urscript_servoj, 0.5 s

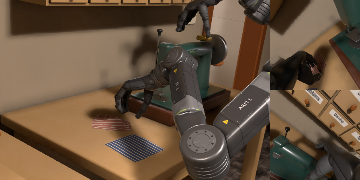R joints 112 17 -69 104 -110 108 -100, 473 1 272, 0 0 -100, 100 0 0, 96, tips 15 -12 123, 21 106 124, 4 106 125, -13 107 122, -28 104 102. L joints 26 54 -14 133 28 -89 46, 463 313 50, 15 7 -99, -98 -15 -16, 29, tips 15 -25 125, 21 -69 126, 4 -68 126, -13 -69 122, -27 -70 109. Torso joints 190. Camera -182 1167 445, 58 -76 -29, -78 -62 10
servoj([1.9466, 0.2883, -1.2101, 1.8161, -1.9224, 1.8778, -1.7434]) # right
rq_move(0) # right
set_thumb([0.015, -0.012, 0.123]) # right
set_index([0.021, 0.106, 0.124]) # right
set_middle([0.004, 0.106, 0.125]) # right
set_ring([-0.013, 0.107, 0.122]) # right
set_little([-0.028, 0.104, 0.102]) # right
servoj([0.4471, 0.9372, -0.2489, 2.3170, 0.4918, -1.5550, 0.8050]) # left
rq_move(178) # left
set_thumb([0.015, -0.025, 0.125]) # left
set_index([0.021, -0.069, 0.126]) # left
set_middle([0.004, -0.068, 0.126]) # left
set_ring([-0.013, -0.069, 0.122]) # left
set_little([-0.027, -0.070, 0.109]) # left
set_torso([0.190])

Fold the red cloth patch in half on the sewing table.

servoj([0.4833, 0.8060, -0.3416, 2.3386, 0.2215, -1.7815, 1.0306]) # left
rq_move(179) # left
set_thumb([0.015, -0.024, 0.125]) # left
set_ring([-0.013, -0.069, 0.121]) # left
set_little([-0.027, -0.071, 0.109]) # left
